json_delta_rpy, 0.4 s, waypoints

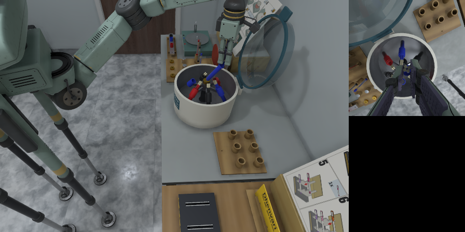R 790 -112 303, 2 -3 -100, -74 -67 1, 12. Base. Camera 373 -624 732, 25 59 -77, 92 -38 1

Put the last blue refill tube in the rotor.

{"arm": {"position": {"x": -18.8, "y": 44.5, "z": -39.1}, "rotation": {"roll": 4.7, "pitch": 4.3, "yaw": 0.5}, "grip": 0.06}, "base": {"forward": -0.2, "left": 0.4, "turn_left": 0.0}}
